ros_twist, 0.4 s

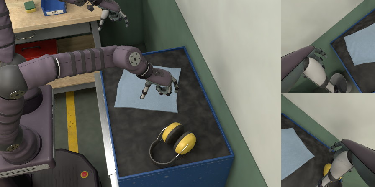R 651 -155 1140, 0 0 -100, 100 0 0, 82, tips 15 -25 137, 15 109 141, 6 35 81, -8 31 75, -23 31 66. L 535 315 1143, 0 0 -100, -100 0 0, 82, tips 15 25 137, 15 -109 141, 7 -35 80, -9 -32 71, -22 -31 63. Camera 465 -958 2062, 9 66 -74, 98 -19 -5

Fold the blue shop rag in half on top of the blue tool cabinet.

right_twist: {linear: {x: -0.074, y: 0.051, z: -0.042}, angular: {x: 0.00, y: 0.01, z: -0.12}}
right_gripper: {position: 0.068}
right_thumb: {thumb_x: 0.001, thumb_y: 0.023, thumb_z: 0.005}
right_index: {index_x: -0.001, index_y: -0.030, index_z: 0.000}
right_middle: {middle_x: 0.000, middle_y: -0.003, middle_z: 0.000}
right_ring: {ring_x: 0.001, ring_y: 0.003, ring_z: -0.006}
right_little: {little_x: 0.000, little_y: 0.001, little_z: -0.010}
left_twist: {linear: {x: 0.006, y: -0.036, z: -0.044}, angular: {x: 0.00, y: 0.00, z: -0.11}}
left_gripper: {position: 0.068}
left_thumb: {thumb_x: 0.000, thumb_y: -0.026, thumb_z: 0.005}
left_index: {index_x: -0.001, index_y: 0.030, index_z: 0.000}
left_middle: {middle_x: 0.000, middle_y: 0.000, middle_z: -0.002}
left_ring: {ring_x: 0.002, ring_y: 0.000, ring_z: 0.000}
left_little: {little_x: 0.000, little_y: -0.002, little_z: 0.000}
